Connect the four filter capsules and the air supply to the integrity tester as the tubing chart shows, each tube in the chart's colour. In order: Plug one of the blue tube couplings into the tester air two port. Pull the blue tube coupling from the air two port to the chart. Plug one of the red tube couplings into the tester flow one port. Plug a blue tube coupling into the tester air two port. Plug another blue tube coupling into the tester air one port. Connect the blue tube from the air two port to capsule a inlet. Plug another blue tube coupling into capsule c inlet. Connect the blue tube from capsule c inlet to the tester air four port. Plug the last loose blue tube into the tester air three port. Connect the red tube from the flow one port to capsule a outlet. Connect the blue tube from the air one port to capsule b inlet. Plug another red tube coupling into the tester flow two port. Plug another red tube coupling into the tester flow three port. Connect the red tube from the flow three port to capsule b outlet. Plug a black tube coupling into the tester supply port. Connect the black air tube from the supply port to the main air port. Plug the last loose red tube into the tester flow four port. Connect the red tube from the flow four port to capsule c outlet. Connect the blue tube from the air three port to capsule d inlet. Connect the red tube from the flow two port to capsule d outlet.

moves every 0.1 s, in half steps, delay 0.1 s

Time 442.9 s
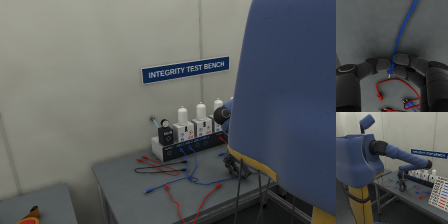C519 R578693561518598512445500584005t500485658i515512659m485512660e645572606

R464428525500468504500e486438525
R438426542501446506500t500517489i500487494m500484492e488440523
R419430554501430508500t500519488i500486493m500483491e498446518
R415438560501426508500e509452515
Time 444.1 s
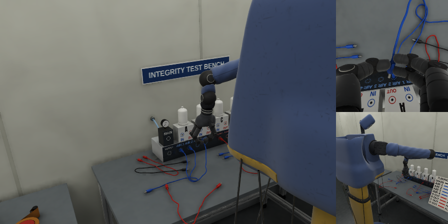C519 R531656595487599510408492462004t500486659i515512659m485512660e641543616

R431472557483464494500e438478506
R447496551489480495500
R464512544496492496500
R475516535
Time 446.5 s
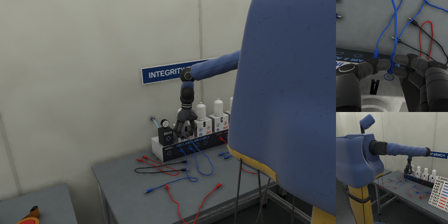C519 R511659614491600497419491443004t500485659i515512660m485512660e620541616

hold
hold
R494494505i500485491
R496492500
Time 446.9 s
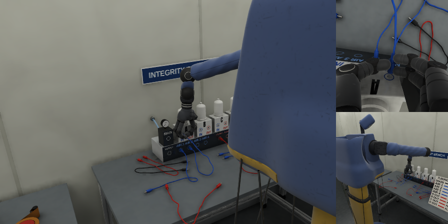C519 R511659614491600497419491442004t500486659i515512660m485513661e620541616

R498488498
hold
hold
R498494500
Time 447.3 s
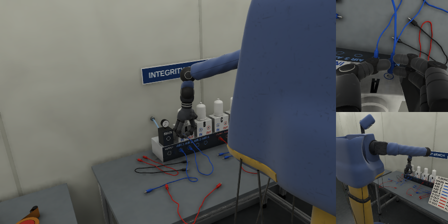C519 R511658614491600497419491443004t500486659i515511660m485513661e621541616

R496494502
hold
hold
R500494498
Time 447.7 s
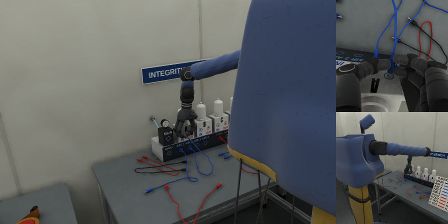C519 R511658614491600497419491443004t500486659i515511660m485513661e621541616

R501494492
R503498492
R501500494t500517488i500487492m500483491
R500500498t500515491i500489494m500485493
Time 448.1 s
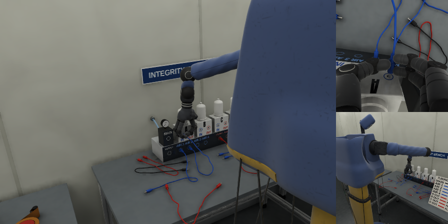C519 R511658613491600497419491443004t500486659i515511660m485513661e621541616

R496500500
R496502500
R496500500
R498498502
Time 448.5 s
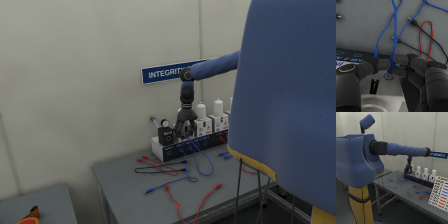C519 R511658614491600497419491443004t500485660i515511660m485512661e621541616

R496496504500502500500t500516490i500488493m500485492
R495496507t500518488i500487492m500483491
R495494507t500520487i500485491m500482490e492496501
R495494507t500521486i500485490m500481489e494496501
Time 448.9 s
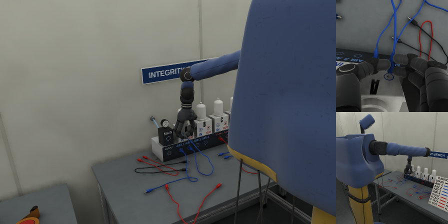C519 R511659614491600497418491443004t500486660i515511660m485513661e620542616

Re496496500
hold
hold
R496490502
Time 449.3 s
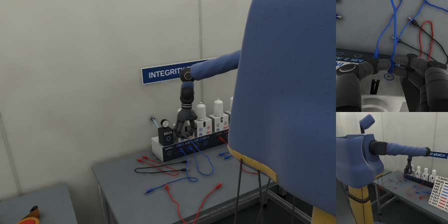C519 R511659614492600497418491443004t500486660i515511660m485513661e620541616

R498488500
R498490498
hold
R496492502
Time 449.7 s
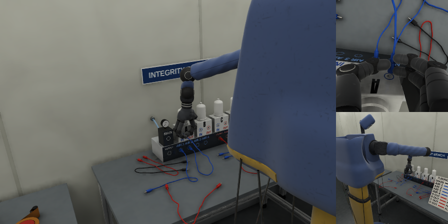C519 R511658614492600497418491443004t500486660i515511660m485513661e620540616

R496492504
hold
hold
R498494498
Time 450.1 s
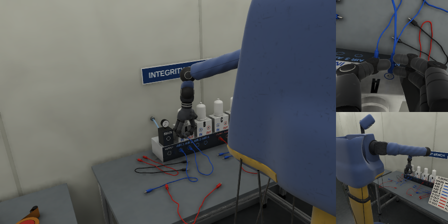C519 R511658614492600497418491443004t500486660i515511660m485513661e620540616

R501492492
R503494492
R501498494500502500500t500518488i500487492m500483490
R500500498t500515490i500489494m500485492
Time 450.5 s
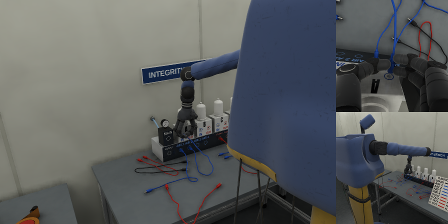C519 R511658613491600497418491443004t500486660i515511660m485513661e621540616

R496500500
R496500500
R496500500
R498498502
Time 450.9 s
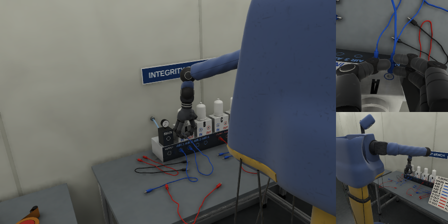C519 R511658614491600497418491444004t500486660i515512661m485513661e621541616

R496496504t500516489i500488492m500484491
R497494506t500518487i500486491m500482490
R495494507t500520486i500485490m500481489
Rt500521485i500484490m500480488
